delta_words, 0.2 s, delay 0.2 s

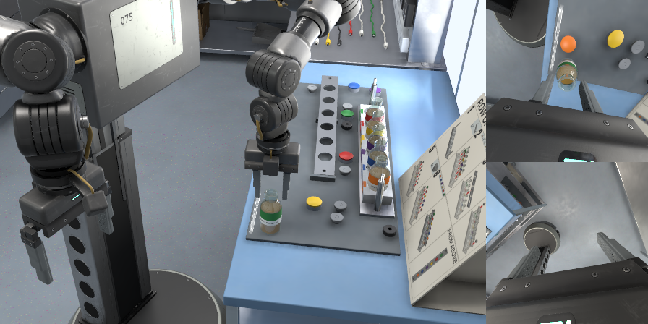R -241 596 628, 0 100 0, -54 0 -84, 110. L 61 802 1019, 0 100 0, 99 0 -14, 48. Base. Camera 915, 0 58 82, 100 0 0

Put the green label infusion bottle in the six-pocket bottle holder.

R right 0 L down 7 away 1 tipaway 0 B500500500
